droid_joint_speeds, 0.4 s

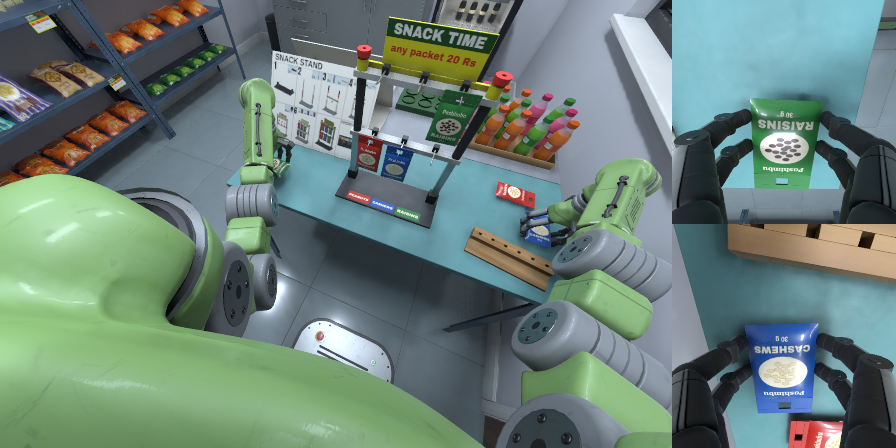R joints 22 61 13 16 35 -109 -76, 663 -426 16, 0 0 -100, 0 100 0, 70, tips 19 -45 146, 18 41 147, -18 42 147, -18 -44 147. L joints 29 21 56 33 51 -138 21, 556 460 59, 2 4 -100, -100 5 -2, 70, tips 18 45 147, 18 -41 146, -18 -42 146, -18 44 147. Torso joints 563. Base. Camera 97 27 644, 47 21 -86, 40 -92 0

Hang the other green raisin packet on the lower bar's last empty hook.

[0.00, 0.00, 0.00, 0.00, 0.00, 0.00, 0.00, 0.56, 0.000, 0.000, 0.000, 0.000, 0.000, 0.000, 0.000, 0.000, 0.000, 0.000, 0.000, 0.000, -0.21, -0.60, 0.33, 0.56, -0.15, -0.05, -0.32, 0.56, 0.000, 0.000, 0.000, 0.000, 0.000, 0.000, 0.000, 0.000, 0.000, 0.000, 0.000, 0.000, 0.000, 0.000, 0.000, 0.000]
